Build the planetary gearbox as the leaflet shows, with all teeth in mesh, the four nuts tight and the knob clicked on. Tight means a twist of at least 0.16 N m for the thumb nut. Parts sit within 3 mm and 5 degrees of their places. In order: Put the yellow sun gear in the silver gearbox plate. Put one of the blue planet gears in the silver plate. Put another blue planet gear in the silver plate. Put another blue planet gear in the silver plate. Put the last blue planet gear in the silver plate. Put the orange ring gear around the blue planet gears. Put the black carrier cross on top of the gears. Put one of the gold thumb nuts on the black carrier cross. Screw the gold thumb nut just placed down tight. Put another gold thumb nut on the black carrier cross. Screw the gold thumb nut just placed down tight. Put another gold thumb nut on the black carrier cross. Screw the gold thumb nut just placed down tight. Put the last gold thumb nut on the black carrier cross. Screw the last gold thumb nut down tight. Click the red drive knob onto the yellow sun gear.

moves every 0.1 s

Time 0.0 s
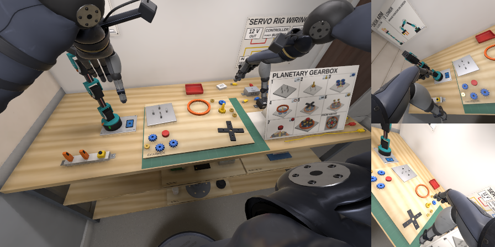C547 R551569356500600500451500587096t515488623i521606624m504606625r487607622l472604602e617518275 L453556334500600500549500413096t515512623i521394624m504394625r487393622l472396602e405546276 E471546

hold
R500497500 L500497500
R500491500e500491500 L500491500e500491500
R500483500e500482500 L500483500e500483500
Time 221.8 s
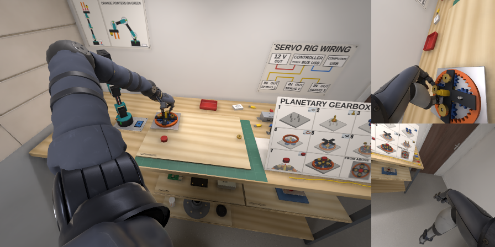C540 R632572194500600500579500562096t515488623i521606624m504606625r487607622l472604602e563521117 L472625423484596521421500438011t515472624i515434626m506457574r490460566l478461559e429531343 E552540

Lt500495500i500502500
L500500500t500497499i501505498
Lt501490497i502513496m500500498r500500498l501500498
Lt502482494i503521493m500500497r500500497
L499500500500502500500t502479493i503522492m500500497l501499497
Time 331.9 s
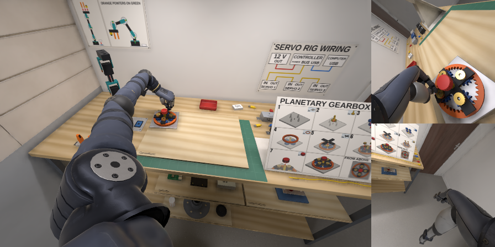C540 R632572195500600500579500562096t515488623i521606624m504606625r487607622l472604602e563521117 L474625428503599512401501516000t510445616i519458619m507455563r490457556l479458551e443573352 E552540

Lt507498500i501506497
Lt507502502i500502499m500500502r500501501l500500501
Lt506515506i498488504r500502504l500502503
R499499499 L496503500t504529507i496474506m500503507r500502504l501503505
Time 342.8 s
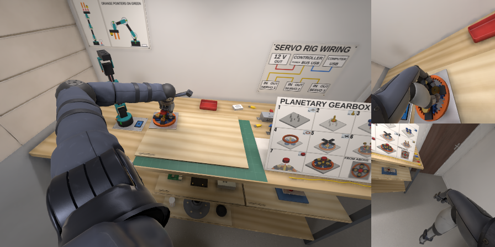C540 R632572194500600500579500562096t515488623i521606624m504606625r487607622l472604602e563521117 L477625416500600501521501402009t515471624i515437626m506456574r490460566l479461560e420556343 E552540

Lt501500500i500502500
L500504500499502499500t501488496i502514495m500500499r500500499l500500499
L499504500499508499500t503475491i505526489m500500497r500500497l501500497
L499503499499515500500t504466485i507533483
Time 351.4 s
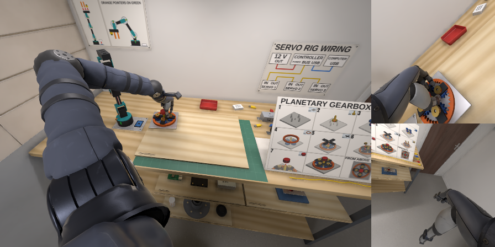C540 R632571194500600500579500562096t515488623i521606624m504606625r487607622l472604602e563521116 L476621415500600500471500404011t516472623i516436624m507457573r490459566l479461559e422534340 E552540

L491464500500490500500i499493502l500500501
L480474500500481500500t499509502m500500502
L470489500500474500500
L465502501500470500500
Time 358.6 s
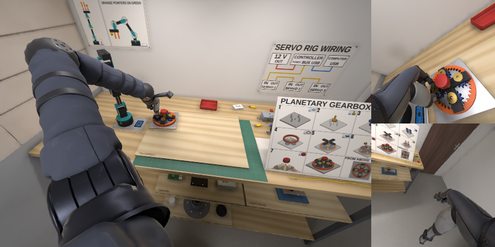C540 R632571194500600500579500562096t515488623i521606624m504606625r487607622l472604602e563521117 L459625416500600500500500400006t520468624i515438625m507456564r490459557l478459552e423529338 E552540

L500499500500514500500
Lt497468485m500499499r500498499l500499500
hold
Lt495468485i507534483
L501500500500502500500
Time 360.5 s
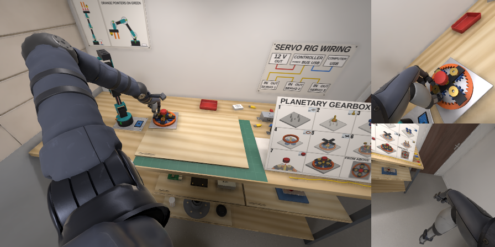C540 R632571194500600500579500562096t515488623i521606624m504606625r487607622l472604602e563521117 L458625416500600500476500403015t521474624i515432626m507455564r490457557l478458552e423527338 E552540

Lt495506500i500495500m500500506r500502507l500501504
Lt496502500m499500506r500501504l500501502
Lm499500506r500500504l501502504
Lm500501505r500500502
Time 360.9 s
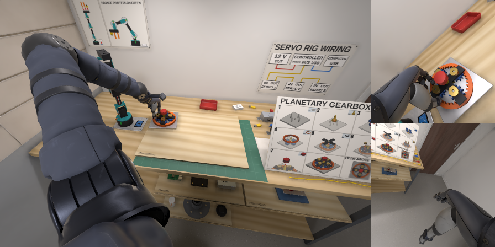C540 R632571194500600500579500562096t515488623i521606624m504606625r487607622l472604602e563521117 L458625416500600500476500403023t516480624i515427626m506456572r490459563l478460556e423527338 E552540

Lm500500502r500500502l501501503
Lm500500501r500500502
Lr500500502
L500500500500498500500t500496500i500504500m500500501r500501501l500500501
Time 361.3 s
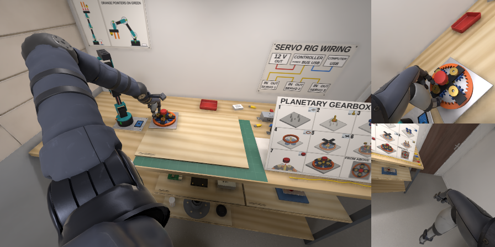C540 R632571194500600500579500562096t515488623i521606624m504606625r487607622l472604602e563521117 L458625416500600500476500403023t516480624i515426626m506456574r490459566l479461559e423527338 E552540

L501501499500491500500i500506499e501500501
L502501499500483500500t501485497i502516496m500500498r500500498l500499499
L503500500500477500500t500497499i500504499m500501500r499500500l500499500
L502499500500472500500t500488497i501512497m500500498r500500499l500499499
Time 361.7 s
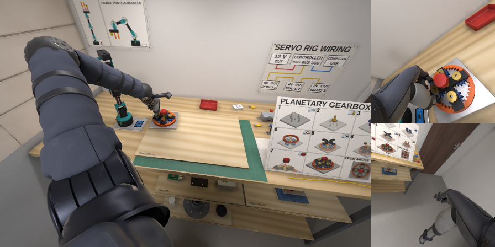C540 R632572194500600500579500562096t515488623i521606624m504606625r487607622l472604602e563521117 L459625416500600499497499400009t516471623i516436624m506457573r490460565l479461559e423529338 E552540

L501499500500470500500t499506502i499494502m500500501r500500501l500500501
L500500500500480500500i499493502
L500500499500492500500t500507502i499492502m500500502r500500501
Lt500503500i499498500
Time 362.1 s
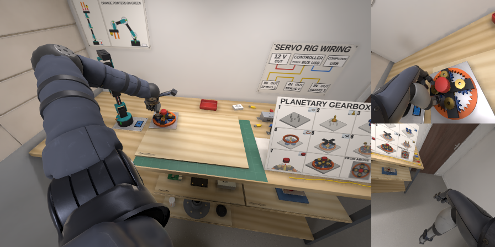C540 R632572194500600500579500562096t515488623i521606624m504606625r487607622l472604602e563521117 L459625416501600500526500404018t515476625i515429626m506457574r490460566l478461560e422533340 E552540

Lt500501500
Lt500493500i500507500
L500499501t500494500i500506500
Lt500494500i501507500
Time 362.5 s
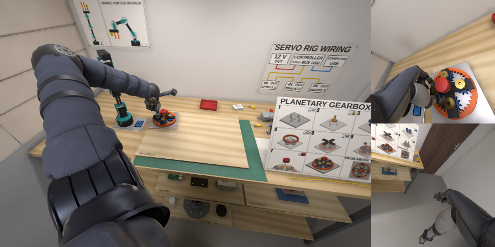C540 R632572194500600500579500562096t515488623i521606624m504606625r487607622l472604602e563521117 L459625416501600500526499403012t515472625i515434626m506457574r490460566l478461560e422533340 E552540

Lt500495500i501508500
Lt500495500
Lt500493498i501509497m500500499
Lt502477491i504524489m500500497r500500498l501500498
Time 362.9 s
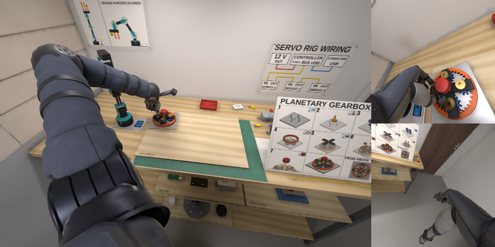C540 R632572194500600500579500562096t515488623i521606624m504606625r487607622l472604602e563521117 L459625416501600500526500403007t515470625i515438626m506457574r490460566l478461560e422533340 E552540

Lt504464482i507536480r500500497
L499500500500502500500t505461480i508539478m500500497l501500497
L499499500500511500500t505460480m500500497r500500497
L498499500500520500500m500500497r500500497l501500498
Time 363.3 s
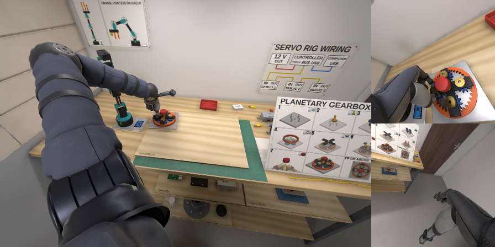C540 R632572194500600500579500562096t515488623i521606624m504606625r487607622l472604602e563521117 L459625416500600499516499401005t516468624i516439625m506456570r490460562l479461556e422532339 E552540

L498499500500525500500i508539478m500500497l500500498
L499499500500525500500m500500497r500500497l500500498
L499499501501516500500
Lt498462480m500500497r500499497l500499498
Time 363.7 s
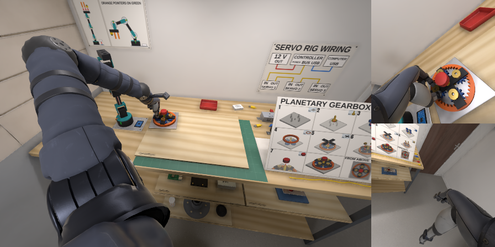C540 R632572194500600500579500562096t515488623i521606624m504606625r487607622l472604602e563521117 L458625416500600500488500401005t522467624i515439625m507456567r490460559l479461554e422528338 E552540

hold
Lt495462480i508539477m500500497r500499498l500499498
L500499500500501500500
L500500500499507500500
L500500501499512500500t494462480m500499499r499499499l500499499
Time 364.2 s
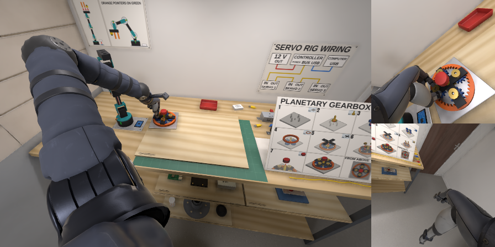C540 R632572194500600500579500562096t515488623i521606624m504606625r487607622l472604602e563521117 L458625416500600499484499401004t522467624i515439625m507456564r490459557l478459552e423528338 E552540

L500499501500509500500
hold
Lt492462480r500499499
hold
Lt497471487i506532484
Lt497490497i502512496
Lt500501500i500499500r500501500
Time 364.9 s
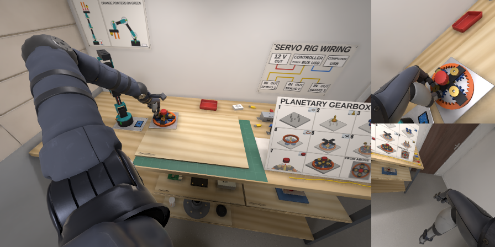C540 R632572194500600500579500562096t515488623i521606624m504606625r487607622l472604602e563521117 L458625417500600499477499403005t525468624i515439625m507455563r490457556l478458551e423528338 E552540

L501500500500501499500t499502500i500498500
Lt499502500i500496500
L500500499t499503500i500496500
Lt495510500i500489500m500502503r500501502l500501504
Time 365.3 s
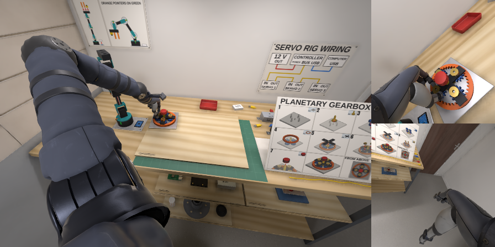C540 R632572194500600500579500562096t515488623i521606624m504606625r487607622l472604602e563521117 L458625417501600500476500403010t525471624i515436625m507455563r490458556l478458551e422528337 E552540

Lt492510500i499492500m500501507r500501506l500501503
Lt493506500i500495500m500501509r500501505l501502506
Lt495501500l500500503
Lm499500504r500499504l500500503
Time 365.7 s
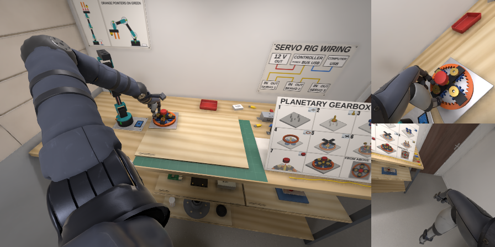C540 R632572194500600500579500562096t515488623i521606624m504606625r487607622l472604602e563522117 L458625417501600500476500403023t517480624i515427626m507457572r490460562l478460557e422528337 E552540

Lm499500502l500500502
hold
Lr500500502
Ll501500501
L500499500t500499500i500501500m500499501r500501501l501501501
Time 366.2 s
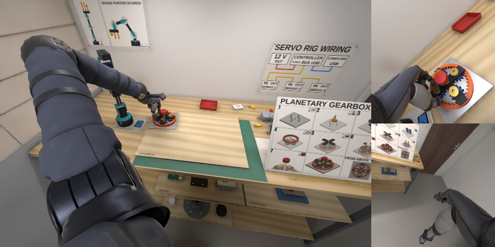C540 R632572194500600500579500562096t515488623i521606624m504606625r487607622l472604602e563521117 L458625416501600499476500403022t515479624i515427626m506457573r490459566l479460559e422528337 E552540

L500494500t500494499i500506499m500499500r500501500
L500489500t500499500i500501500m500500501
L499486500
L500485500
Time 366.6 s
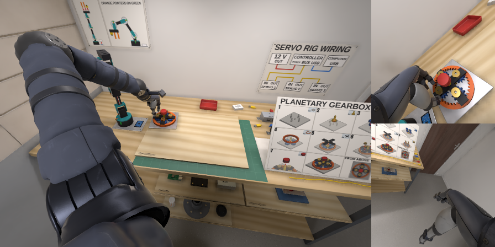C540 R632572194500600500579500562096t515488623i521606624m504606625r487607622l472604602e563521117 L458620417501600500476500403020t515477624i516429626m506457574r490460566l479461559e422526336 E552540

L501480501
L502476502500502500500
L506477506500511501500
L510481509500521501500
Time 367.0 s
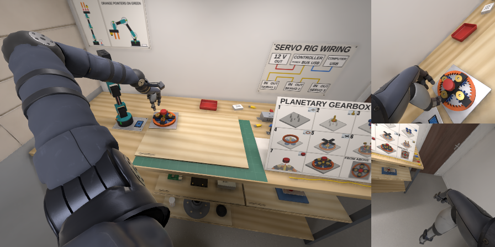C540 R632572194500600500579500562096t515488623i521606624m504606625r487607622l472604602e563521117 L459612418500600500470500405020t515478624i516428626m506457574r490460566l479461559e418525333 E552540

L514489511500528500500
L515497512500530499500
L515504512500531499500
L513509510500531500500
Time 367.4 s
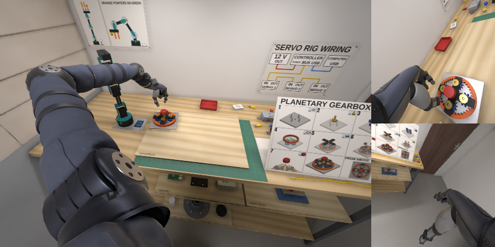C540 R632572194500600500579500562096t515488623i521606624m504606625r487607622l472604602e563522117 L466610423501600499429500429020t515478624i516428626m506457574r490460566l479461559e414544337 E552540

L510515507501531500500
L507521505501529500500
L503523504501519500500
L501523502500508501500
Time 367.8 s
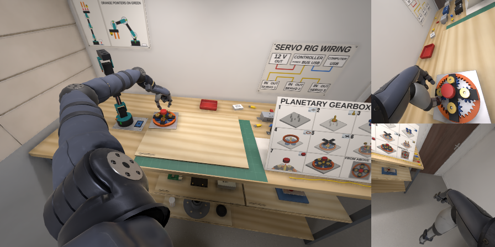C540 R632572194500600500579500562096t515488623i521606624m504606625r487607622l472604602e563522116 L469619425501600500410501457020t515478624i516428626m506457574r490460566l479461559e421559343 E552540

L499514500
L499505500
hold
hold
